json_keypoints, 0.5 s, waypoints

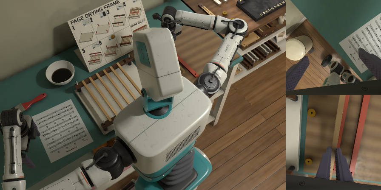R 412 -386 139, 0 -1 -100, -11 -99 1, 11. L 353 406 214, 0 0 -100, 77 -64 0, 128. Base. Camera -356 416 1438, 42 -35 -84, -66 -75 -2
{"right": {"points": [411.8, -385.0, 258.9, 413.6, -370.3, 138.8, 410.1, -401.1, 138.9]}, "left": {"points": [353.1, 405.7, 333.6, 410.2, 358.4, 213.7, 296.2, 452.8, 213.5]}, "base": [0.0, 0.0, 0.000]}

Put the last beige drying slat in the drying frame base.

{"right": {"points": [427.3, -211.7, 251.4, 429.1, -198.0, 131.4, 425.8, -224.8, 131.4]}, "left": {"points": [352.9, 405.6, 333.5, 410.0, 358.2, 213.6, 296.1, 452.6, 213.3]}}
